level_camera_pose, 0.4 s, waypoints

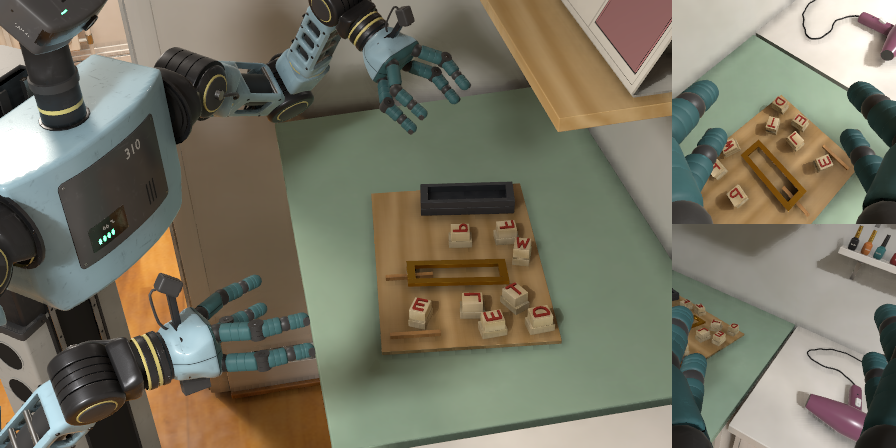R -129 781 844, 88 7 47, 47 -28 -84, 112, tips 19 -66 131, 19 66 131, -19 66 131, -19 -66 131. L 86 788 1290, 62 53 -58, -69 0 -73, 82, tips 19 48 131, 19 -50 131, -19 -50 131, -19 50 131. Base. Camera 1141, -5 61 79, 100 8 0
R468695461588507547547472416112t500500500i500500500m500500500r500500500 L521697573562553442431500427082t500500500i500500500m500500500r500500500 B500500500

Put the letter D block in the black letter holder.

L538723558540561432413501451048t500482500i500518500m500518500r500482500
